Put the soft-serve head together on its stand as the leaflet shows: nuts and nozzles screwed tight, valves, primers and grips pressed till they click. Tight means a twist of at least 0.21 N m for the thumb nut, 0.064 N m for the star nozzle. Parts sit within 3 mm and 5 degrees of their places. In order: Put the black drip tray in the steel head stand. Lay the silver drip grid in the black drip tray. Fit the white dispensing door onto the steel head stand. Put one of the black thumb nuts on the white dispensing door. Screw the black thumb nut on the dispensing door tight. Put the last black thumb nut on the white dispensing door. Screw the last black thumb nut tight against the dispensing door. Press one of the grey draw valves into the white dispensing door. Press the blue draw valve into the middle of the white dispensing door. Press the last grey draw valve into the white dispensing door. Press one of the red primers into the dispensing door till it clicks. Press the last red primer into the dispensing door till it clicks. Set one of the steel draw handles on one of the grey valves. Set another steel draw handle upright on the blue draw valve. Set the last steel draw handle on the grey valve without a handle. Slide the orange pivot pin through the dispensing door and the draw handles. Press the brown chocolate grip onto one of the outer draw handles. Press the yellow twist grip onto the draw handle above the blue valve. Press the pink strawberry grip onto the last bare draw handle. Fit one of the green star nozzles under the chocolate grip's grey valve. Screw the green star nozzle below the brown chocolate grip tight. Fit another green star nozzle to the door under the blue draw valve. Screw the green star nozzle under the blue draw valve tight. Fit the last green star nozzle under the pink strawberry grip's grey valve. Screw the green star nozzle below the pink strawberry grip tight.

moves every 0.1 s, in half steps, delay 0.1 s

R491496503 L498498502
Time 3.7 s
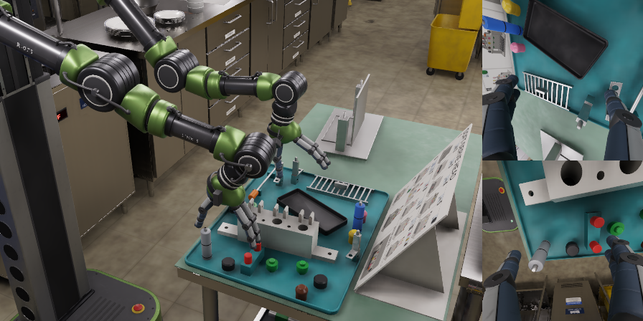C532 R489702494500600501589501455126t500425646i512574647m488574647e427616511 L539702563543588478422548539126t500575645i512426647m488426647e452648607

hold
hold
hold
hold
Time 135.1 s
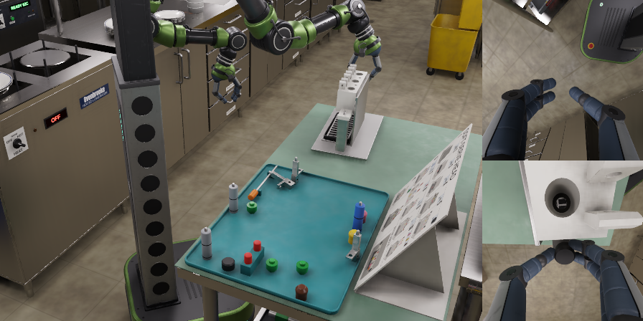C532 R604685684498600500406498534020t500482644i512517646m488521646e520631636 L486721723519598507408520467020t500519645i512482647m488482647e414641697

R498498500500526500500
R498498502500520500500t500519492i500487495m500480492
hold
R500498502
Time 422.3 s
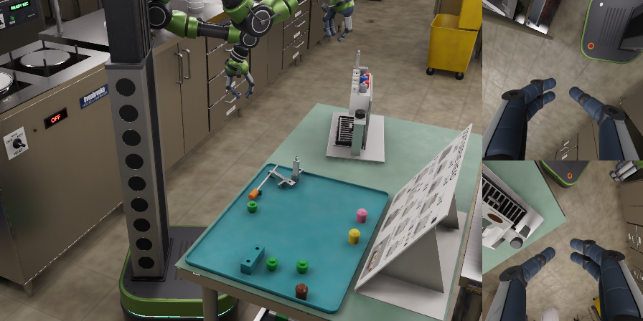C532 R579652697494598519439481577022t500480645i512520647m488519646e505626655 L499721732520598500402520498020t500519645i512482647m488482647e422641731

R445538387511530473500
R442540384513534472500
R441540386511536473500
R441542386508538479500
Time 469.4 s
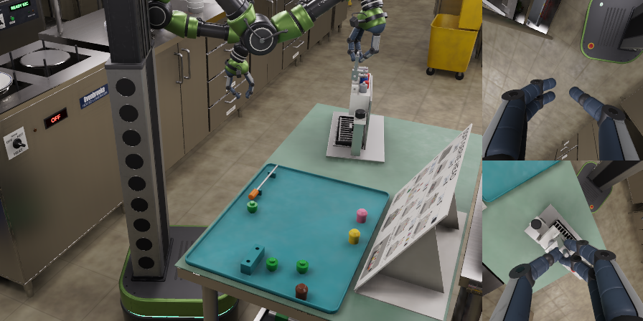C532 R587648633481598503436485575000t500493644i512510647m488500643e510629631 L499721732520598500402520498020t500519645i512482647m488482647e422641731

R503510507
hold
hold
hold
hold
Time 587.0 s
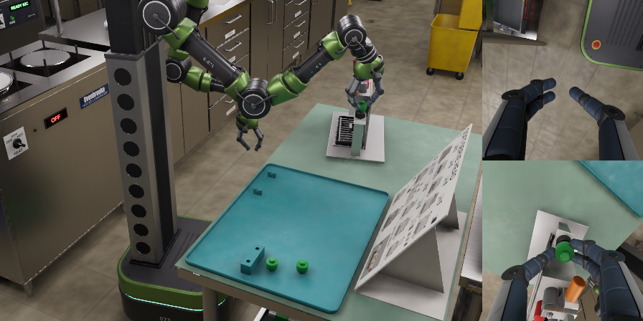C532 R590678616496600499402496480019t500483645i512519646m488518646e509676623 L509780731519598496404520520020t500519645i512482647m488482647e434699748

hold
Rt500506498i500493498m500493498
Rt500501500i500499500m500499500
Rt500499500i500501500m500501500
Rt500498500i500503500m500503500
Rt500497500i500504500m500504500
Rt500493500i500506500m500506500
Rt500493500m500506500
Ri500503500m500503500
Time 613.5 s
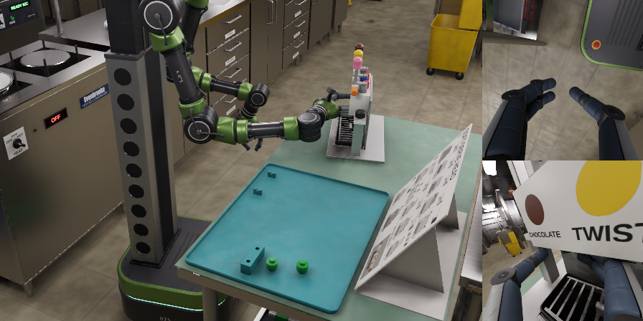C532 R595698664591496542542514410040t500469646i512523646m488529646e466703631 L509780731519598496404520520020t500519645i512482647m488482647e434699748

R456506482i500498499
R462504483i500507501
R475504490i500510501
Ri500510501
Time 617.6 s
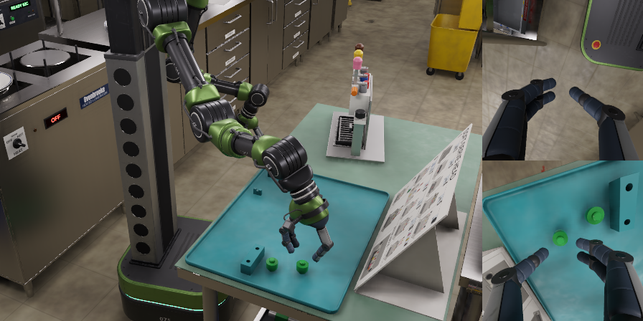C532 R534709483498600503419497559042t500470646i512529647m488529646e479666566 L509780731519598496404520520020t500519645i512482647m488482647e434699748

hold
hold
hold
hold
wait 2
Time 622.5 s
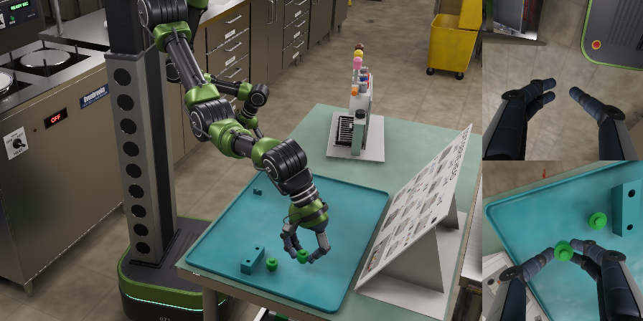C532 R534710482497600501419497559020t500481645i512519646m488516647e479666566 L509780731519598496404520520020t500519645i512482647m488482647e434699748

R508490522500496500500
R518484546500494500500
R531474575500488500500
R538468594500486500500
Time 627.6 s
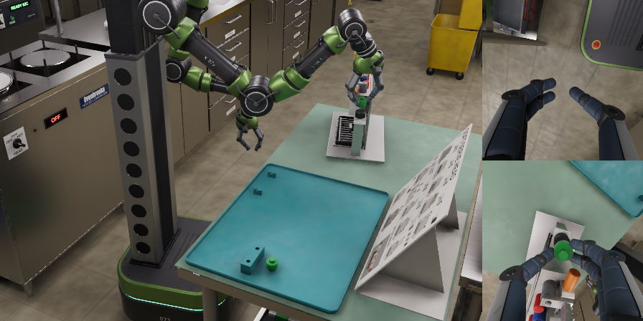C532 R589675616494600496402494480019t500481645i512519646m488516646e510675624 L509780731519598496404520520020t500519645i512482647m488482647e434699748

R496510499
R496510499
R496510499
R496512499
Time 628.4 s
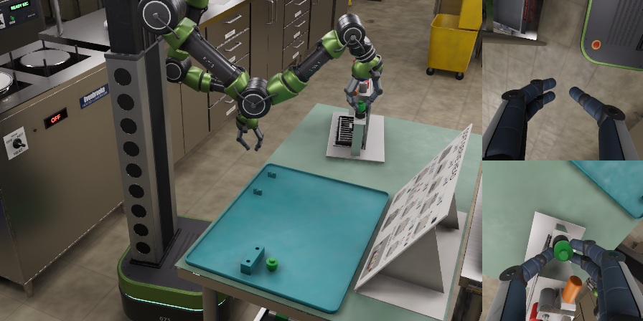C532 R588678616495600495402494480019t500481645i512519646m488516646e509677624 L509780731519598496404520520020t500519645i512482647m488482647e434699748

hold
hold
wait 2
Rt500505499i500495499m500496499
Rt500501500i500499500m500499500
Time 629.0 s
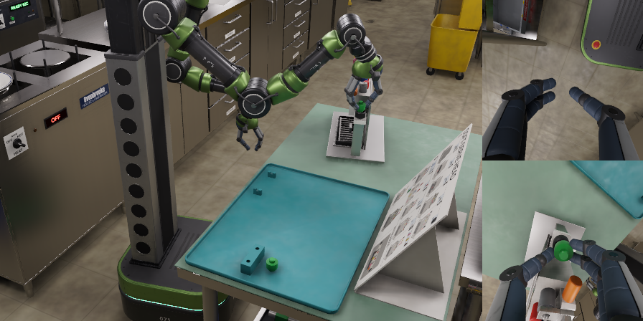C532 R588678616494600495402493480020t500481645i512519646m488516646e509677624 L509780731519598496404520520020t500519645i512482647m488482647e434699748

Rt500499500i500501500m500501500
Rt500497500i500503500m500503500
Rt500496500i500504500m500504500
Rt500494500i500506500m500509500
Ri500504500
hold
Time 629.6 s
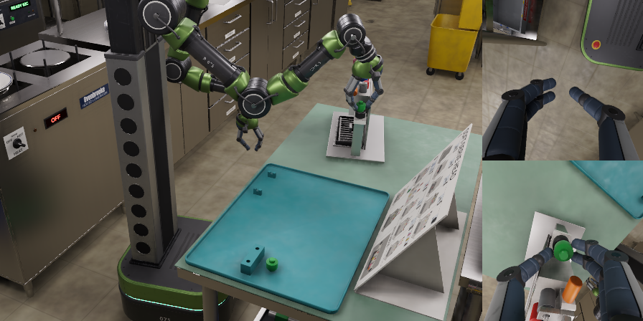C532 R588678616494600495402493480029t500476645i512523646m488520647e509677624 L509780731519598496404520520020t500519645i512482647m488482647e434699748

hold
hold
R498496500
R500488500
R500478500
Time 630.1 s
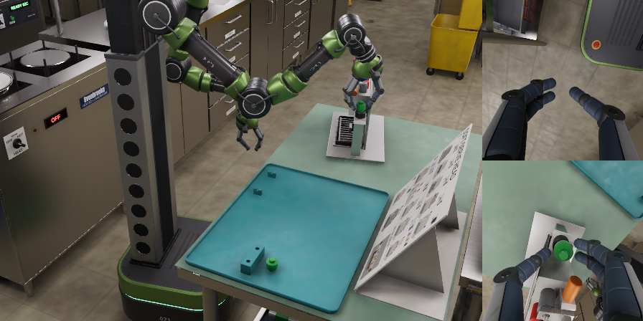C532 R588678616494600495402493480035t500473645i512525646m488526647e509677624 L509780731519598496404520520020t500519645i512482647m488482647e434699748

R500464500
R498462502
R498472502
hold
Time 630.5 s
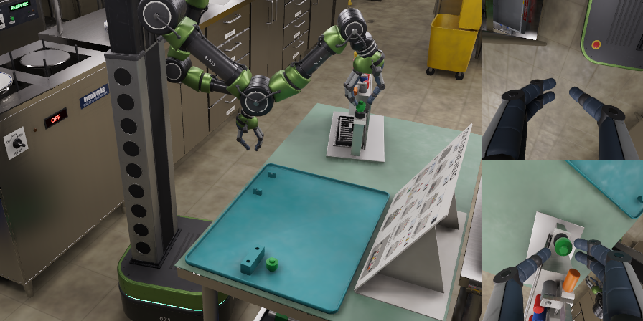C532 R589674616494600495402493480035t500473645i512525646m488526647e511674624 L509780731519598496404520520020t500519645i512482647m488482647e434699748

R498496500
hold
hold
R496490499499498496500t500494500i500507500m500506500
R494482499498492487500
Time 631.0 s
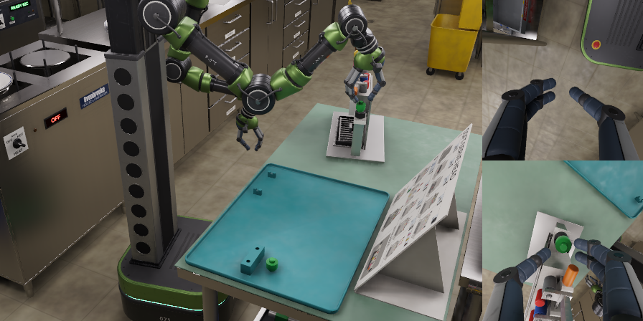C532 R589672616494600495402493480035t500473645i512525646m488526647e512673624 L509780731519598496404520520020t500519645i512482647m488482647e434699748

R490476498496486477500
R487476496494478466500i500502500
R481476491489470457500
R476478488487462449500
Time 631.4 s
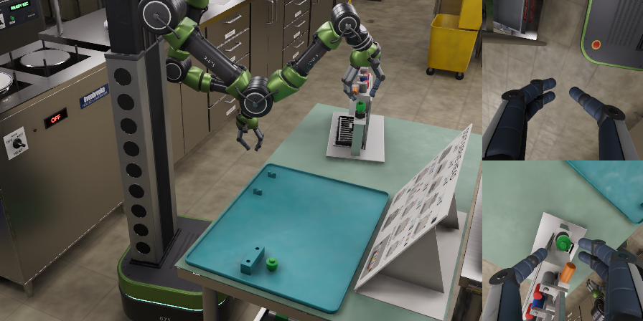C532 R588669616506600493404504473047t500468645i512532646m488532647e509676623 L509780731519598496404520520020t500519645i512482647m488482647e434699748

R472480487484458444500
R470484485482456442500
R469488482482454442500
R467494478482452444500
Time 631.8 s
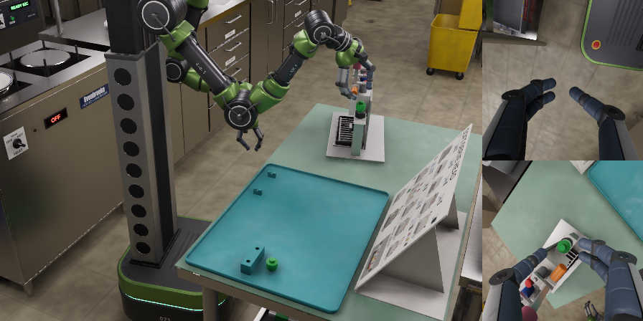C532 R585665613538592490418529450048t500467645i512532646m488532647e497687621 L509780731519598496404520520020t500519645i512482647m488482647e434699748

R468502476484452444500
R468510474484452442500
R470516474486452441500
R472522475486454441500
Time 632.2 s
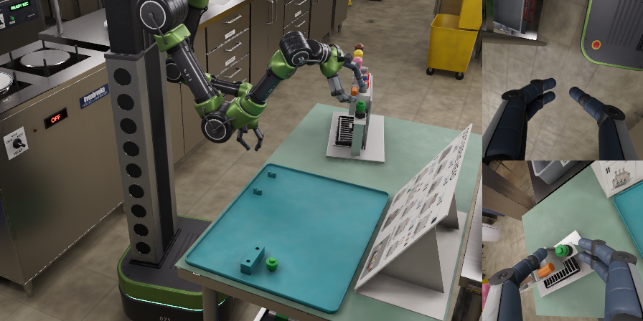C532 R581665610568573497449545427048t500467645i512532646m488532647e480696619 L509780731519598496404520520020t500519645i512482647m488482647e434699748

R476528475487454439500
R480534478489456439500
R480542484489456437500
R483546491491456437500
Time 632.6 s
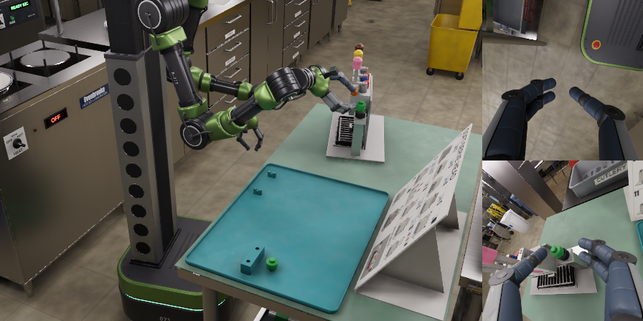C532 R577669606588545514488550414048t500467645i512532646m488532647e465702619 L509780731519598496404520520020t500519645i512482647m488482647e434699748

R488552500491456437500
R495550507491458439500
R503546515491460446500
R511536520492464456500
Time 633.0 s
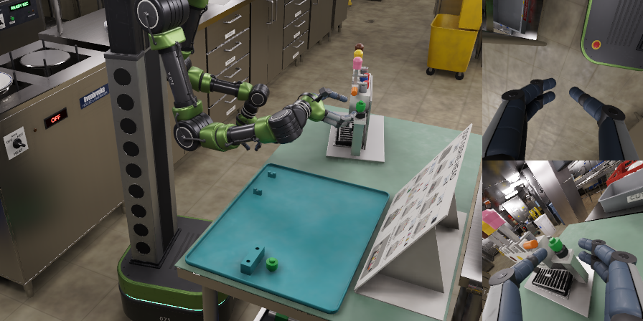C532 R575677605592513536528542414048t500467645i512532646m488532647e462702618 L509780731519598496404520520020t500519645i512482647m488482647e434699748

R520524524493472468500
R524512523496482479500
R520504516498490489500
hold
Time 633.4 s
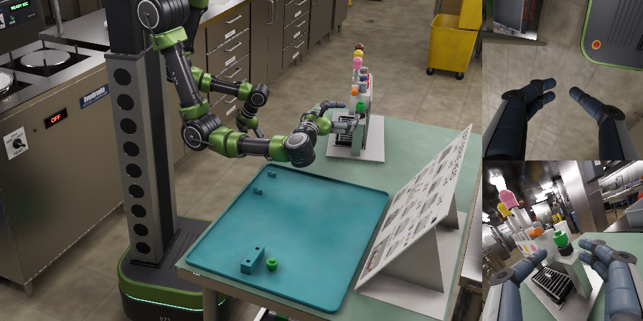C532 R578682609585495552551531419048t500467645i512532646m488532647e468700614 L509780731519598496404520520020t500519645i512482647m488482647e434699748

hold
hold
hold
hold
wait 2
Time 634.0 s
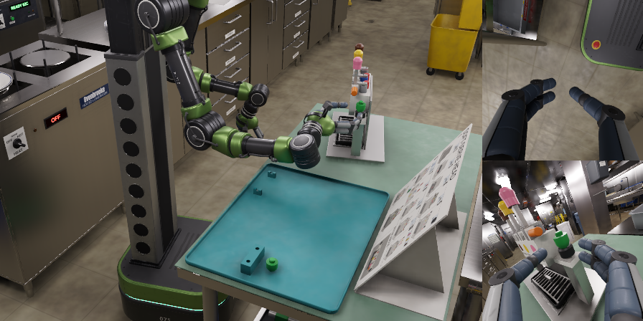C532 R579682610584494553553529420048t500467645i512532646m488532647e470699614 L509780731519598496404520520020t500519645i512482647m488482647e434699748

hold
R509498508
R518498515
R528498523
R532498528
R528496525
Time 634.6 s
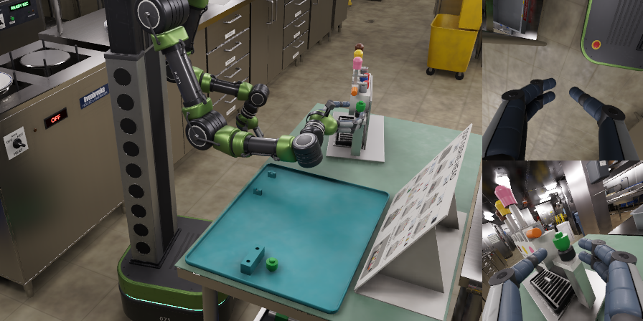C532 R582682612584494553553529420048t500467645i512532646m488532647e472699614 L509780731519598496404520520020t500519645i512482647m488482647e434699748

R521496518
R510498510
hold
hold
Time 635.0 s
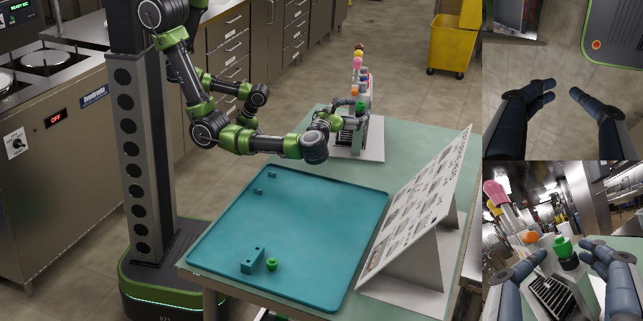C532 R586682615584494553553529420048t500467645i512532646m488532647e474698614 L509780731519598496404520520020t500519645i512482647m488482647e434699748

hold
Rt500505502i500496502
Rt500506501i500492499
Rt500507501i500491499
Rt500509499i500491498
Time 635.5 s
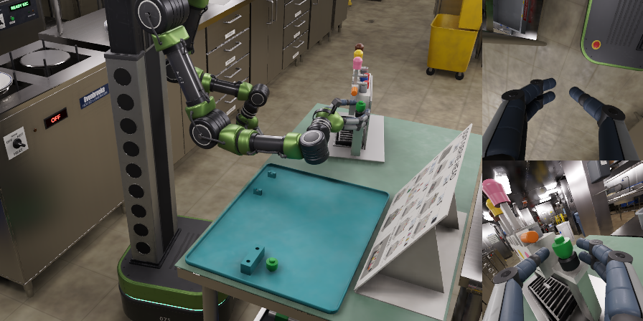C532 R587682615584494553553529420041t500472646i512527647m488532647e474698614 L509780731519598496404520520020t500519645i512482647m488482647e434699748

Rt500509499i500492498
Rt500509499i500493499
Rt500508499i500493499
Rt500508499i500493499
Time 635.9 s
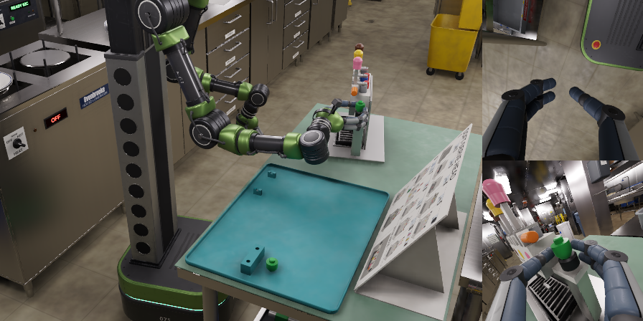C532 R587682615584494553553529420029t500480646i512520645m488532647e474698614 L509780731519598496404520520020t500519645i512482647m488482647e434699748

Rt500509498
hold
Rt500507498i500492498
hold
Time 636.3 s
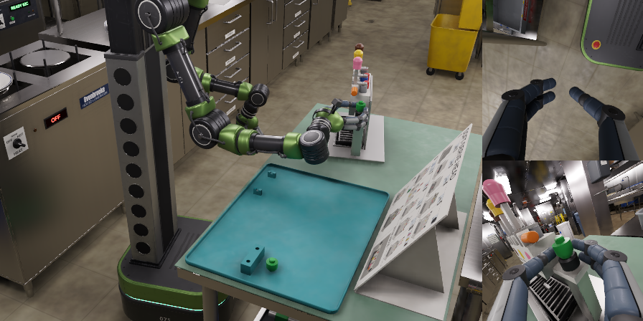C532 R586682616584494553553529420027t500483646i512521646m488532647e474698614 L509780731519598496404520520020t500519645i512482647m488482647e434699748

Ri500491497
hold
R498494500
R498484500
R492476497
R481472491
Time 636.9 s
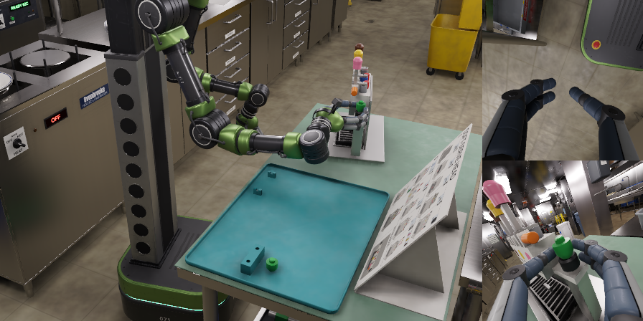C532 R586681615584494553553530420027t500483646i512521646m488532647e474698614 L509780731519598496404520520020t500519645i512482647m488482647e434699748

R477476490
R481484493
hold
hold
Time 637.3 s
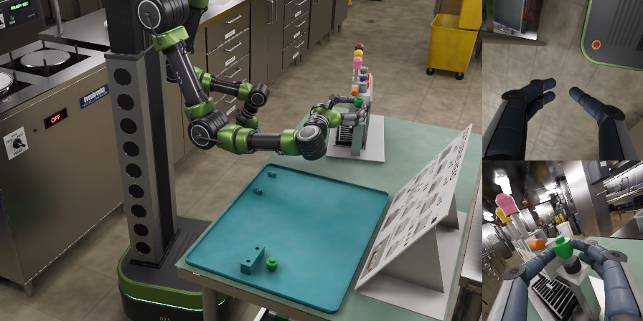C532 R584678614584494553553529420027t500483646i512521646m488532647e473698614 L509780731519598496404520520020t500519645i512482647m488482647e434699748

hold
hold
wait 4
R484502501t500501499i500501500m500492500
R467506504500504498500m500488500
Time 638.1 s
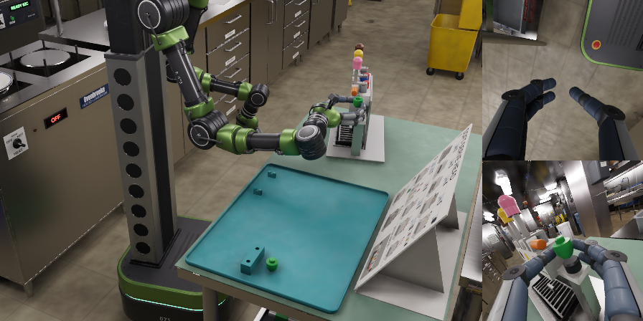C532 R584677614584494553553529420027t500483646i512521646m488532647e473698614 L509780731519598496404520520020t500519645i512482647m488482647e434699748

R446518517500508498500m500488500
R435530533500510500500m500499500
R444544553500512500500t500505498i500496499m500502499
R463552569500512500500t500508498i500493499m500500499
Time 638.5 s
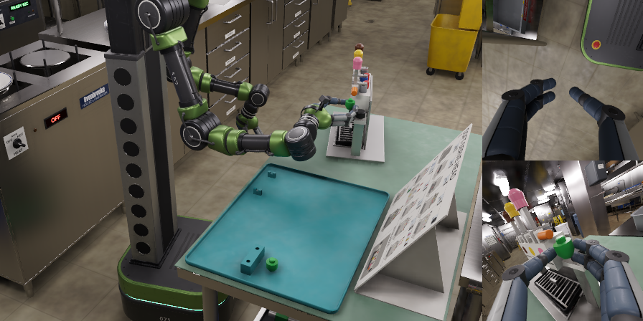C532 R576680616586494550550529418023t500483645i512524647m488521647e465702618 L509780731519598496404520520020t500519645i512482647m488482647e434699748

R487550573500512498500t500509497i500492498m500497498
R502546567500510500500t500507498m500497499
R510540559500510500500i500489497m500497499
R515536553500508500500
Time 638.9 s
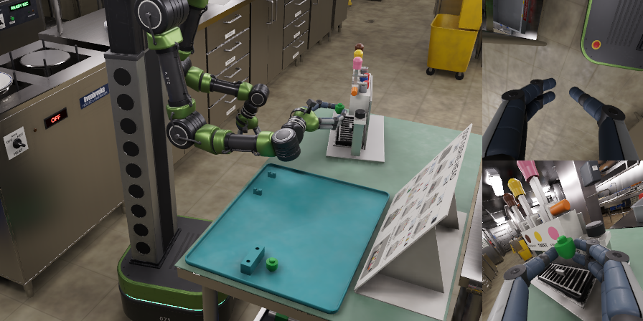C532 R573689627590493544544529415020t500486645i512524647m488521645e454705627 L509780731519598496404520520020t500519645i512482647m488482647e434699748

R517532550498508500500m500499500
R521528551498508500500
R524526549500508500500
R526524549500508500500
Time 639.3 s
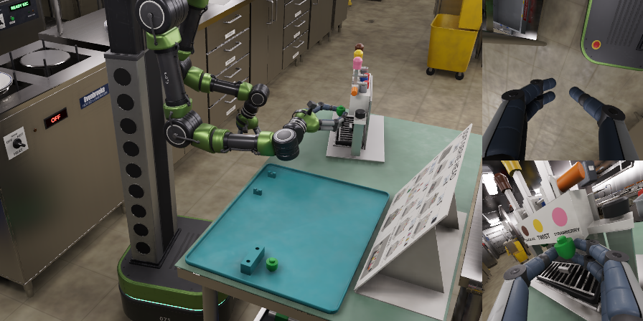C532 R576695636592494539540529413019t500486645i512524647m488520645e451705629 L509780731519598496404520520020t500519645i512482647m488482647e434699748

R524522545500506500500
R524518539500506500500
R519514528
R515510519500504500500
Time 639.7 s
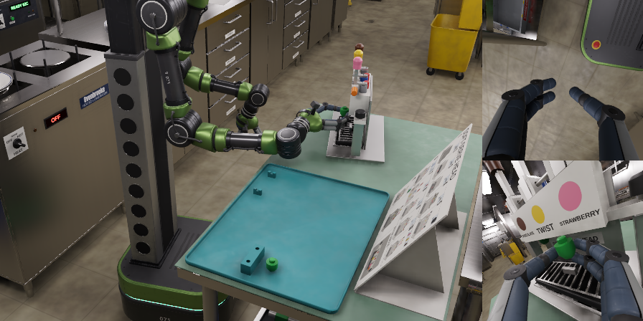C532 R581699643593494536536529411019t500486645i512524647m488520645e452705630 L509780731519598496404520520020t500519645i512482647m488482647e434699748

R506504511
hold
hold
hold
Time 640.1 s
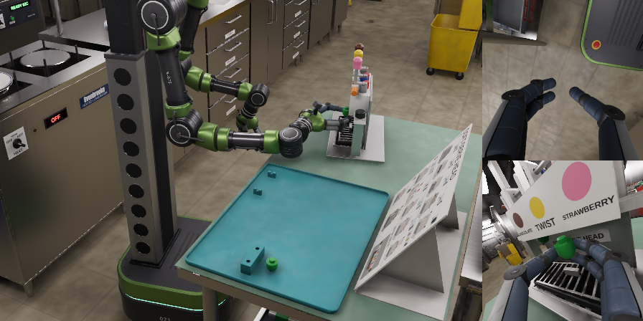C532 R583700646594494534534529411019t500486645i512524647m488520645e452705631 L509780731519598496404520520020t500519645i512482647m488482647e434699748

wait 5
R509498504
R523498508
R538498513500502500500
R548498517500504500500
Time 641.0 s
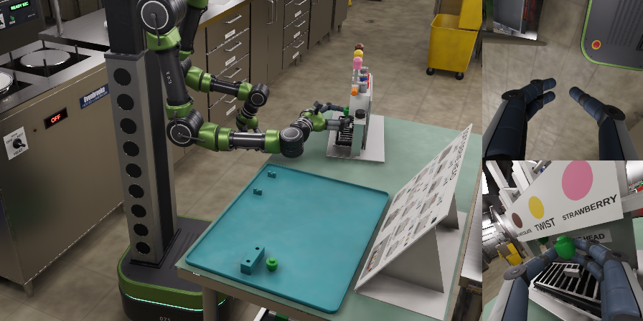C532 R584700646594494534534529411019t500486645i512524647m488520645e454705630 L509780731519598496404520520020t500519645i512482647m488482647e434699748

R548498517500510500500
R540498515500514500500
R528496513500516500500
R517496509500516500500i500488496
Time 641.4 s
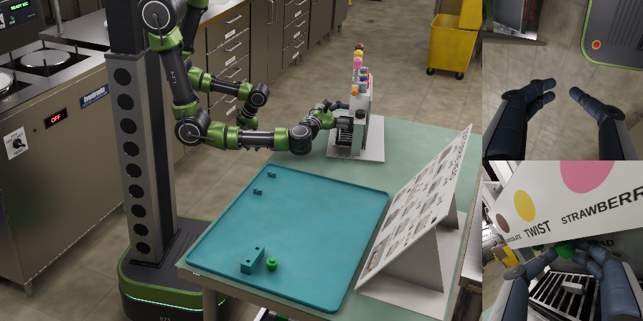C532 R593700649595493530530529409019t500486645i512524647m488520645e459704630 L509780731519598496404520520020t500519645i512482647m488482647e434699748

R507498505500514500500
R501500504500512500500
hold
hold
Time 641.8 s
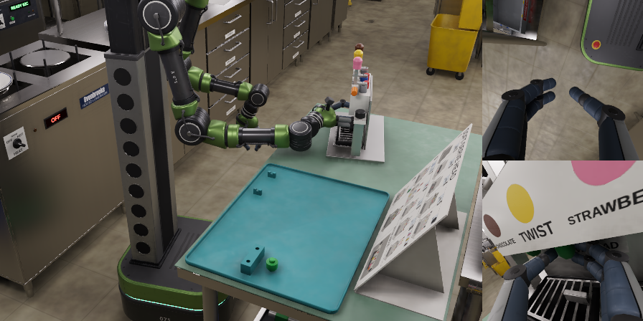C532 R595700650597494521522529407019t500486645i512524646m488520645e459704631 L509780731519598496404520520020t500519645i512482647m488482647e434699748

R498498500
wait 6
R498494500
R498492500
R498492500
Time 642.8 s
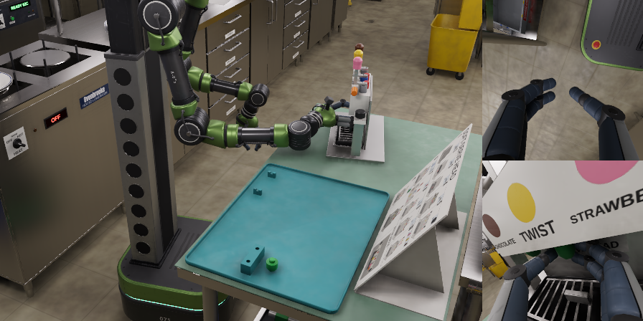C532 R595700650598494520521529407019t500486645i512524646m488520645e458704631 L509780731519598496404520520020t500519645i512482647m488482647e434699748

R498494500
R498494500
hold
R498496498
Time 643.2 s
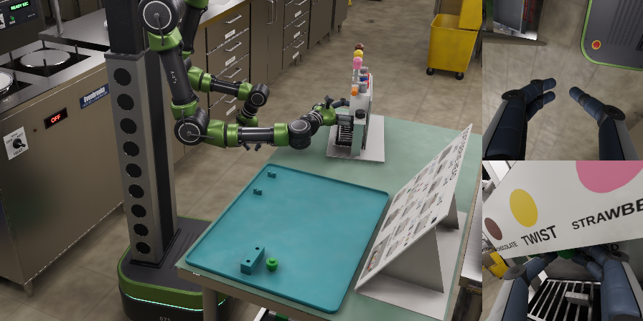C532 R595699650598494520521529407019t500486645i512524646m488520645e458704631 L509780731519598496404520520020t500519645i512482647m488482647e434699748

hold
R500496500
R500496502
R499496504
R497496504
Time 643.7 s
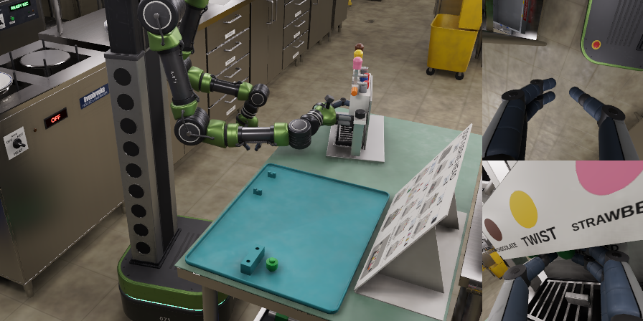C532 R595699650598494520521529407019t500486645i512524646m488520645e458704631 L509780731519598496404520520020t500519645i512482647m488482647e434699748

R495496503
R496496501
R496496499t500505499
hold
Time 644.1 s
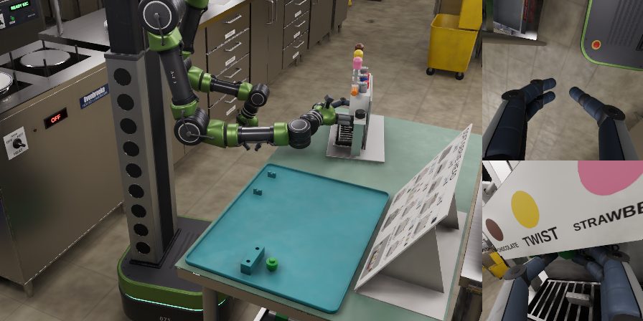C532 R595699650598494520521529407019t500486645i512524646m488520645e458704631 L509780731519598496404520520020t500519645i512482647m488482647e434699748

hold
R498498500
R500496500
R500494502
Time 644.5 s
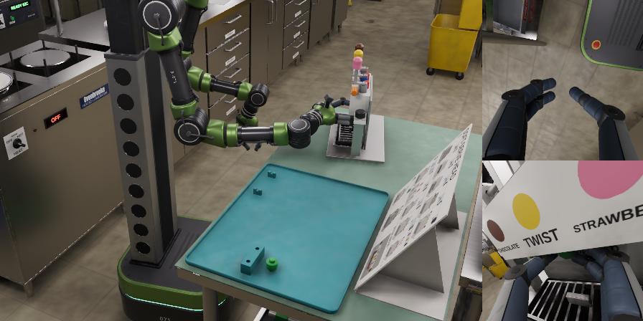C532 R595698650598494520521529407019t500485645i512524646m488520645e458704631 L509780731519598496404520520020t500519645i512482647m488482647e434699748

hold
hold
hold
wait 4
R498498502498494500500
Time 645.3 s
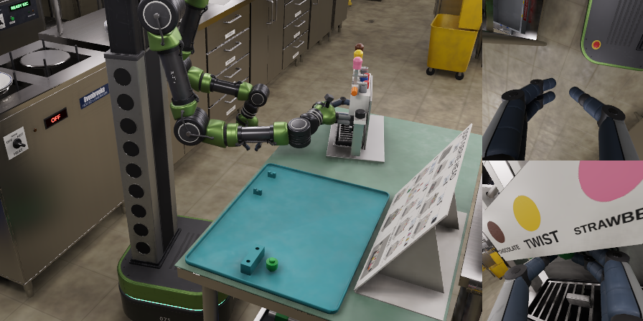C532 R595698650598494520521529407019t500486645i512524646m488520645e458704631 L509780731519598496404520520020t500519645i512482647m488482647e434699748

R498498500498488500500
R498498500500484500500
R498498500500482500500
R498498500500484500500
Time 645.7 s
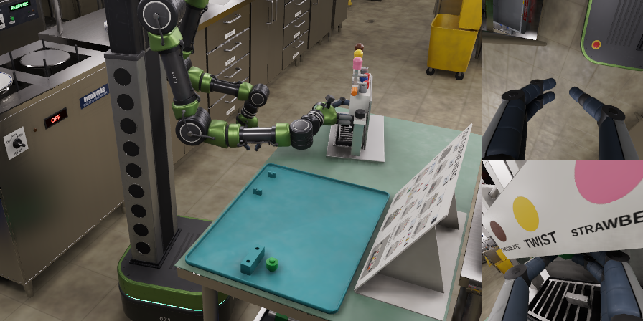C532 R595698650596494526527529408019t500486645i512524646m488520645e460704631 L509780731519598496404520520020t500519645i512482647m488482647e434699748

R498496500500486500500
hold
R498498500
R498502500
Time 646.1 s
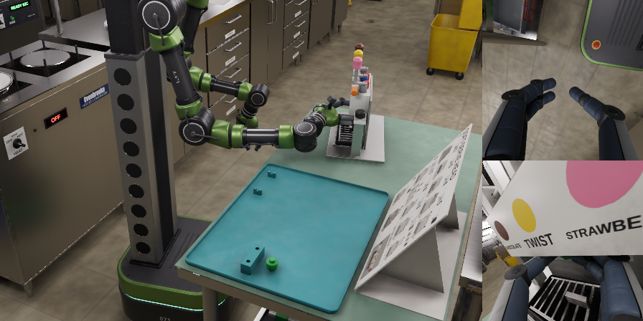C532 R595698650594494533533529410019t500486645i512524646m488520645e463703630 L509780731519598496404520520020t500519645i512482647m488482647e434699748

R500504502
R500508502
R500508502
hold
